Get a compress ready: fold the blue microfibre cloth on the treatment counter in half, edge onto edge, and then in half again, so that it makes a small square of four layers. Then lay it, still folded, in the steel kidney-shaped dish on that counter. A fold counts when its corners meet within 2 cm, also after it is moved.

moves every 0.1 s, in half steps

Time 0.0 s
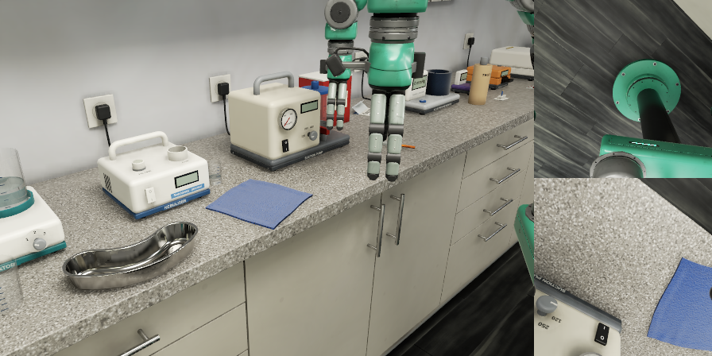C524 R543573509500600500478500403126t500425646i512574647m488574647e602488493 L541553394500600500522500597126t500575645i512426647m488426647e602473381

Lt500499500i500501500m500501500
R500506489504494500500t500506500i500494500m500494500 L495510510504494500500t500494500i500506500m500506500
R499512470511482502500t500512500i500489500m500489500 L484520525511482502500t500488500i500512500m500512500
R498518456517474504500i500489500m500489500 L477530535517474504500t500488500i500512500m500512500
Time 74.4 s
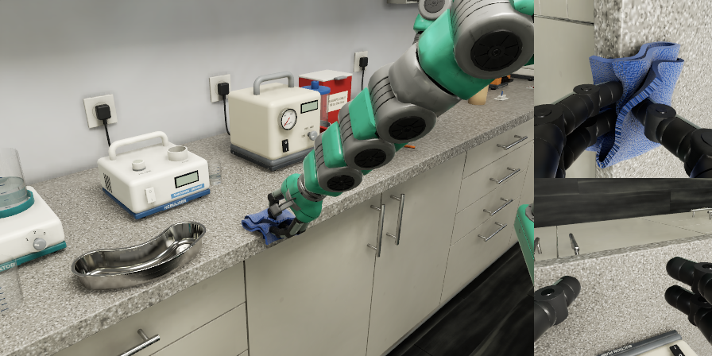C524 R583570502474594478428466439062t500460646i512539647m488539647e655479496 L504611444459577549450436558006t500515647i512493649m488491647e565512380

Lt500492497i500505497m500504498
Lt500487495i500509495m500508497
Lt500482492i500512493m500512495
Lt500486493i500509495m500509496
L500498500499500503500t500500497i500495498m500495499
L502498499t500515499i500482499m500481500
L503498497t500520499i500481499m500481500
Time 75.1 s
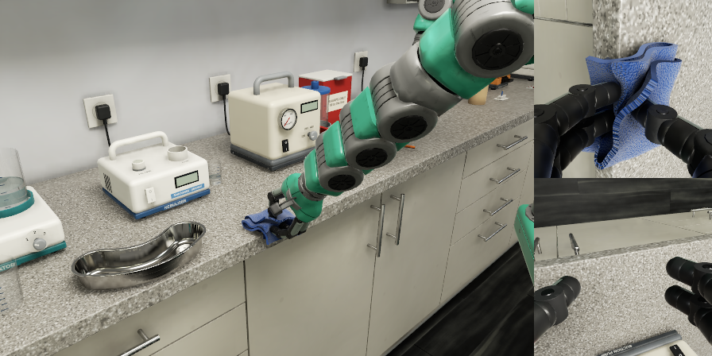C524 R583570502474594478428466439062t500460646i512539647m488539647e655479496 L504611444458576549451435558011t500516645i512488646m488487646e565512380

L503500497t500520500i500477500m500479500
L505500496t500510500i500486500m500488500
L504500494i500493500m500494500
L506500493
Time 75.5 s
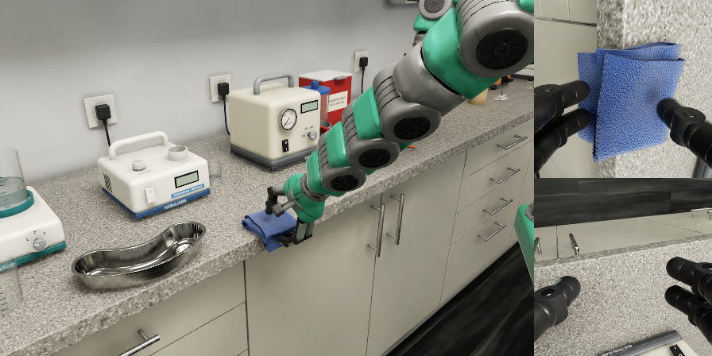C524 R583570502474594478428466439062t500460646i512539647m488539647e655479496 L505611443458576549451435558048t500534646i512468646m488468647e566511379

L506502493
L506502493
L506500493
L507500495
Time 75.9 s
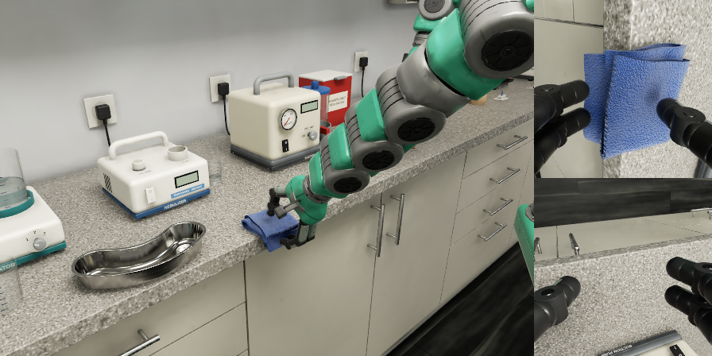C524 R583570502474594478428466439062t500460646i512539647m488539647e655479496 L506611441458576549451435558048t500534646i512468646m488468647e567511378

L505502496
hold
L502502499
hold
L500502500
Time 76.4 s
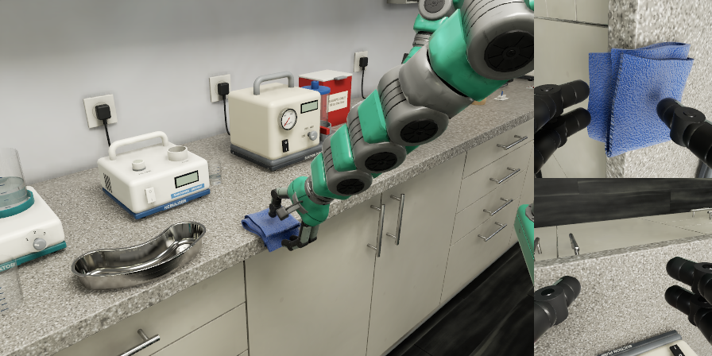C524 R583570502474594478428466439062t500460646i512539647m488539647e655479496 L507611441458576549451435558048t500534646i512468646m488468647e567511377

L499502503
L497502503
hold
L500500500
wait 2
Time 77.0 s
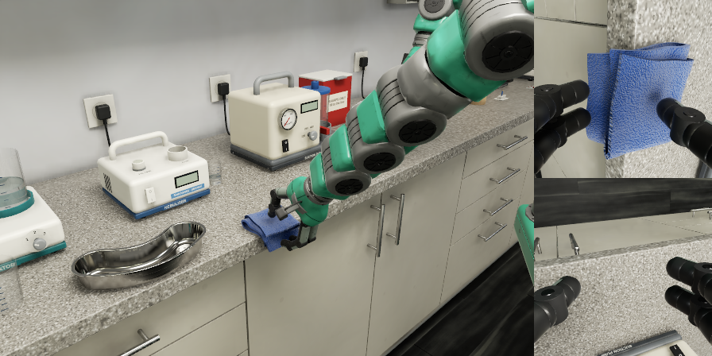C524 R583570502474594478428466439062t500460646i512539647m488539647e655479496 L507612441458576549451435558048t500534646i512468646m488468647e566512377

L498508505499502498500
L494516513
L491518516
L489514517
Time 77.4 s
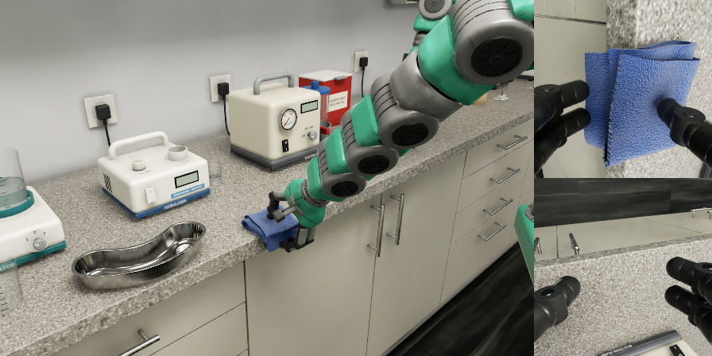C524 R583570502474594478428466439062t500460646i512539647m488539647e655479496 L506614443459577549451436559048t500534646i512468646m488468647e564513379

L487508516
L485502517
L486496514
L489494511
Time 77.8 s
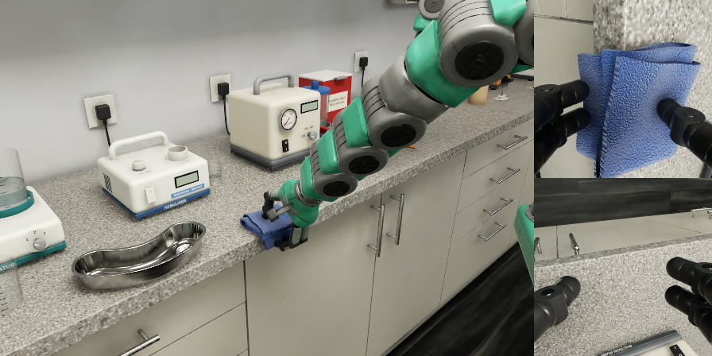C524 R583570502474594478428466439062t500460646i512539647m488539647e655479496 L503615447459577549451436559048t500534646i512468646m488468647e562515383

L494496507
hold
hold
hold
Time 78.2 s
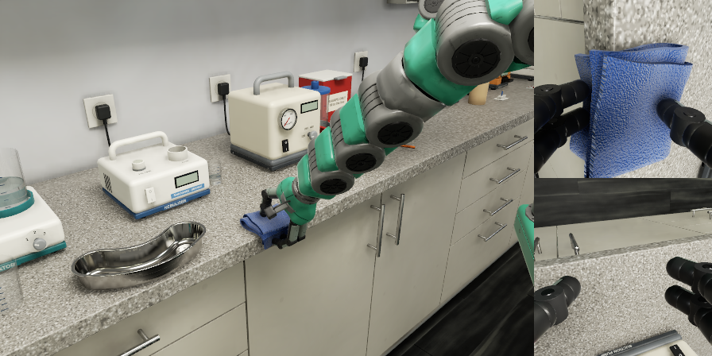C524 R583570502474594478428466439062t500460646i512539647m488539647e655479496 L502615447459577549451436559048t500534646i512468646m488468647e562514384

L500502500493498494500t500495500i500505500m500505500
L500504500487498490500
L500504500t500495500m500505500
L501504497499500498500t500498500i500501500m500501500
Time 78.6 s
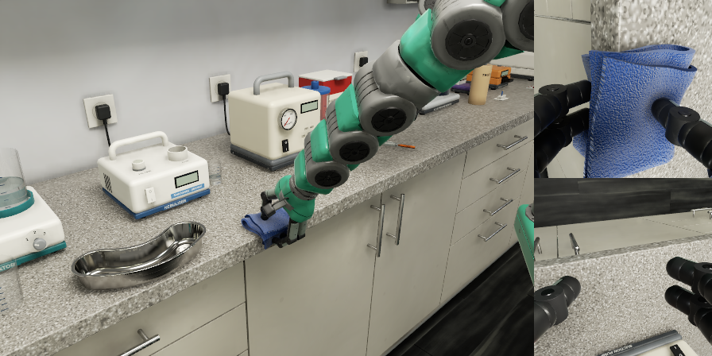C524 R583570502474594478428466439062t500460646i512539647m488539647e655479496 L502615447462581544447442562040t500530646i512472646m488473647e562512391

L502502495503500503500t500494498i500503499m500504499
L504502494507500506500t500489497i500507498m500508498
L505502496t500486496i500510498m500510497
L503500497503500503500t500488497m500509498
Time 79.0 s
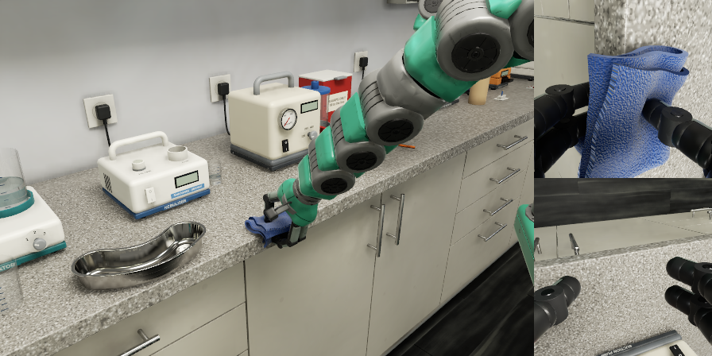C524 R583570502474594478428466439062t500460646i512539647m488539647e655479496 L503615446460578547449438560024t500521643i512479645m488480645e562514385

Li500506499
Lt500497500i500502500m500502500
L500502500t500499501i500500501m500500501
Lt500501501i500499501m500499501
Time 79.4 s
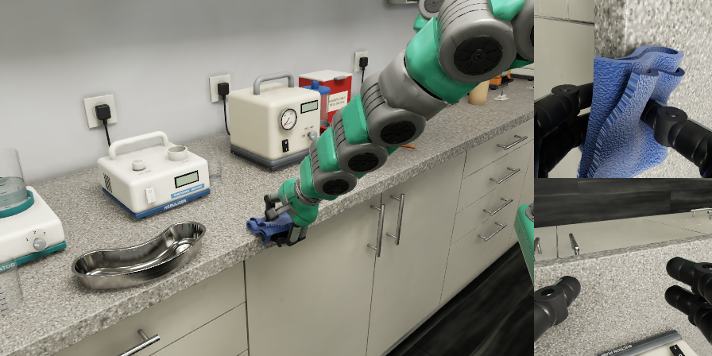C524 R583570502474594478428466439062t500460646i512539647m488539647e655479496 L503615446459578548450437559020t500519643i512481645m488482645e562514384

Lt500501501i500499501m500499501
L500502500500500500500t500501501i500499501
Lt500501501m500499501
Lt500501501
L499502503500500500500i500499500
hold
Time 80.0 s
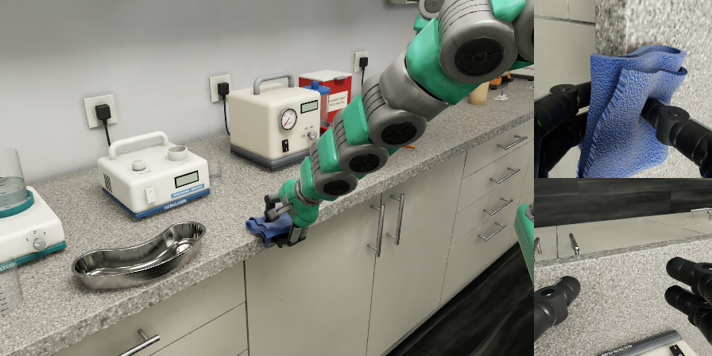C524 R583570502474594478428466439062t500460646i512539647m488539647e655479496 L503615446459578548450437559025t500521645i512479646m488479646e562514384

hold
hold
L500492500t500499500i500501500m500501500
L501484497t500495499i500504499m500504499
L502484495t500490497i500508498m500508498
